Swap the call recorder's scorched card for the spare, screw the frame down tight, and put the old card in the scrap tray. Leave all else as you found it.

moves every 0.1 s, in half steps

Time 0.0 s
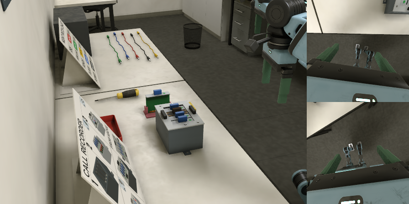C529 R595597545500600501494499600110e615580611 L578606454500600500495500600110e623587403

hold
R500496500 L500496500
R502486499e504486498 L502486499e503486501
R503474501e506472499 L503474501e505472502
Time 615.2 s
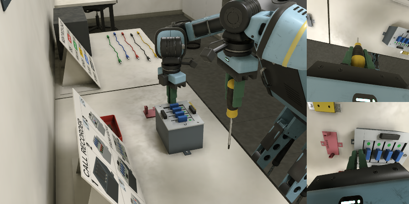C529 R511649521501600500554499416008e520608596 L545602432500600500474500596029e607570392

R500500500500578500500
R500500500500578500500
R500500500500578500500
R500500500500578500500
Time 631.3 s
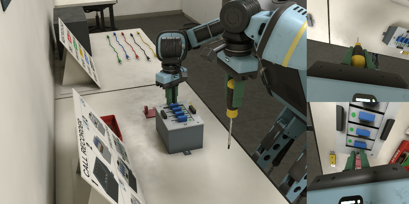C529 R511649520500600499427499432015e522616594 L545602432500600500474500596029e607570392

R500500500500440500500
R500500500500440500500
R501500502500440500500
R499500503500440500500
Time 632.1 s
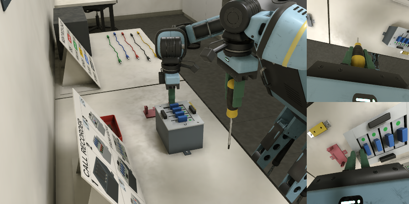C529 R511649521501600499511499401015e521611596 L545602432500600500474500596029e607570392

R500500500501438502500
R500500500500438500500
R500500500500440500500
R500498500500440500500
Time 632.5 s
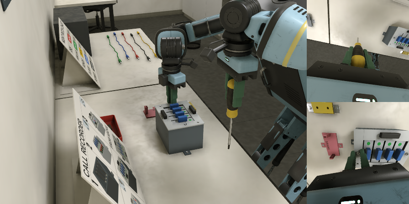C529 R511650521500600499555499417015e520609596 L545602432500600500474500596029e607570392

R500500500500440500500
R500500500500440500500
R500500500500440500500
R500500500500440500500
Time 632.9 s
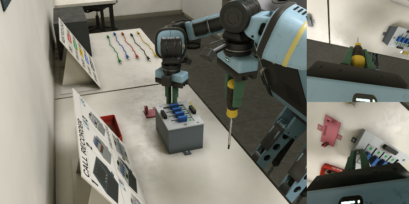C529 R511649521501600500583499445015e520607596 L545602432500600500474500596029e607570392

R500500500500440500500
R500500500500440500500
R500500500500438500500
R500500500500438500500
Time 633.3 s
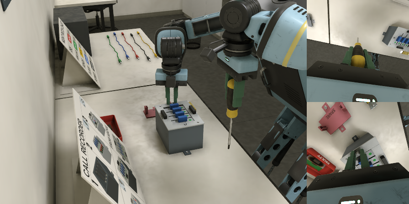C529 R511649520501600500600499494015e519605596 L545602432500600500474500596029e607570392

R500500500500440500500
R500500500500440500500
R500500500500440500500
R500500500500452500500
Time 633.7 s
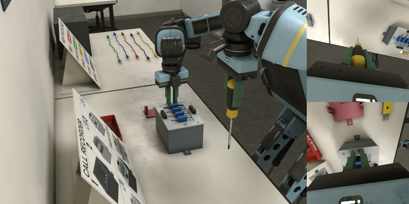C529 R511649520500600500594499534015e519604597 L545602432500600500474500596029e607570392

R500500500500476500500
hold
R498500501
hold
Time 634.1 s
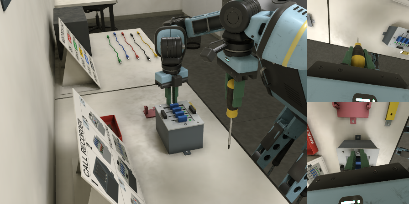C529 R510649520500600500587499549015e519603597 L545602432500600500474500596029e607570392

hold
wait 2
R500500500500500500497
hold
R500500500500500500497
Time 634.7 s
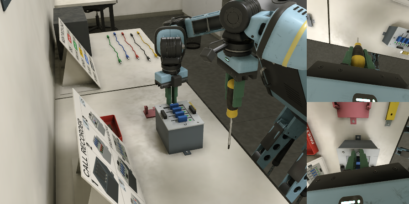C529 R510649520500600500587499549011e519603597 L545602432500600500474500596029e607570392

R500500500500500500497
hold
R500500500500500500497
hold
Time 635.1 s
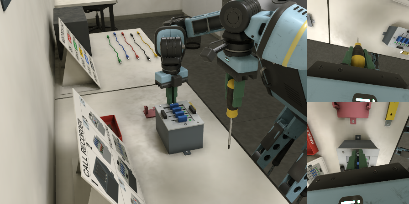C529 R510649520500600500587499549008e519603597 L545602432500600500474500596029e607570392

hold
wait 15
R500500500500506500500
R500500500500518500500
R500500500500526500500
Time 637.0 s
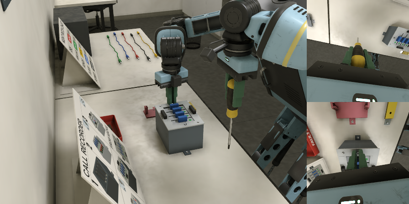C529 R510649520500600500590499543008e519603597 L545602432500600500474500596029e607570392

R500500500500530500500
R500500500500530500500
R500500500500530500500
R500500500500530500500
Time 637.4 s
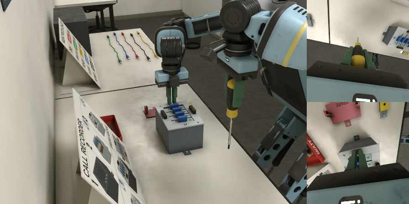C529 R510649520501600500598499522008e519604597 L545602432500600500474500596029e607570392

R500500500500530500500
R500500500500530500500
R500500500500530500500
R500500500500530500500
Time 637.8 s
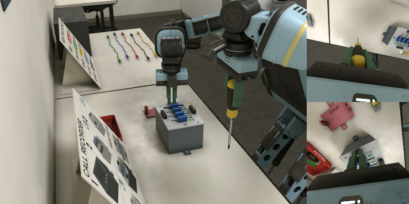C529 R511649521501600500600499499008e519605596 L545602432500600500474500596029e607570392

R500500500500530500500
R500500500500530500500
R500500500500530500500
R500500500500530500500
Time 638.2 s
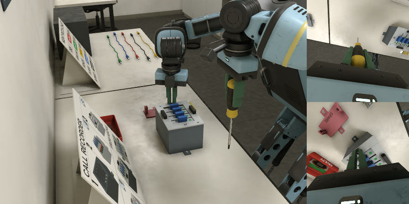C529 R511649521501600500598499479008e519606596 L545602432500600500474500596029e607570392

R500500500500530500500
R500500500500530500500
R500500500500530500500
R500500500500524500500
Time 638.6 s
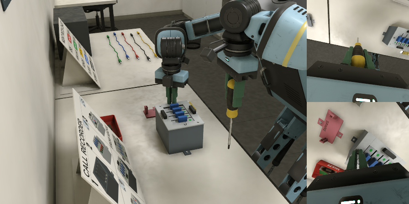C529 R511649521501600500589499454008e520607596 L545602432500600500474500596029e607570392

hold
hold
R500500500500504500500
R500500500500528500500
